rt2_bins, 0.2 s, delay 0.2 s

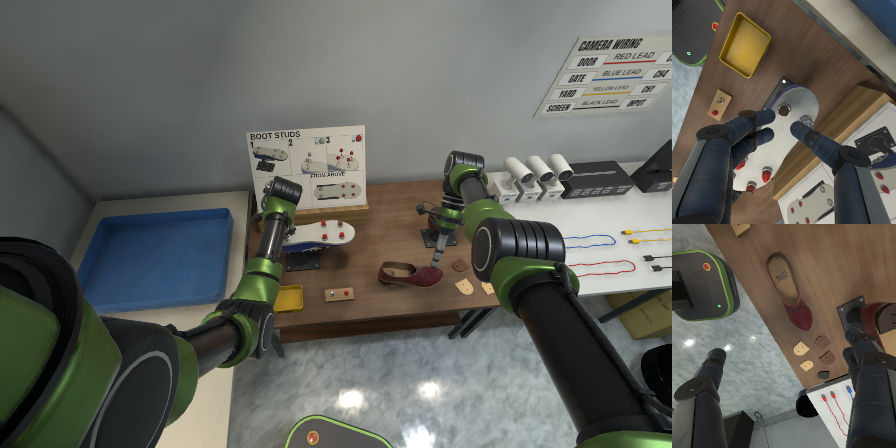R 673 -115 1064, 0 0 -100, 100 0 0, 126, tips 0 -75 146, 12 74 147, -12 74 147. L 631 352 1002, -1 -2 -100, 63 78 -2, 16, tips 0 16 143, 12 -18 145, -12 -18 145. Base. Camera 108 22 1817, 58 17 -80, 28 -96 0

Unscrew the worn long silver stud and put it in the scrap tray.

0 128 128 128 128 128 128 0 128 128 128 128 128 128 128 128 128 127 128 123 128 128 128 204 128 128 128 128 128 128 128 128 128 128 128 128
